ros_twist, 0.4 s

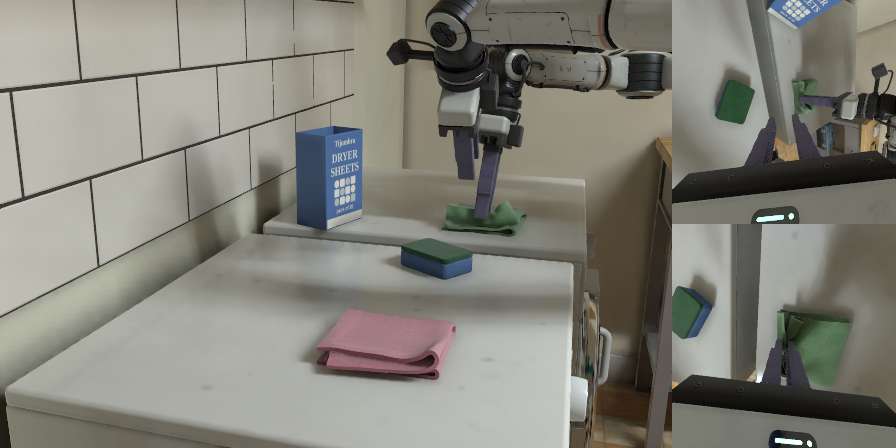R 597 -99 35, 10 20 -97, -6 -98 -21, 8. L 600 89 160, 0 -62 -79, 0 -79 62, 30. Camera 458 1161 358, 30 -92 -27, -95 -31 0

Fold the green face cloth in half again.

right_twist: {linear: {x: 0.000, y: 0.000, z: 0.000}, angular: {x: 0.00, y: 0.00, z: 0.00}}
right_gripper: {position: 0.032}
left_twist: {linear: {x: 0.000, y: 0.000, z: 0.000}, angular: {x: 0.00, y: 0.00, z: 0.00}}
left_gripper: {position: 0.030}
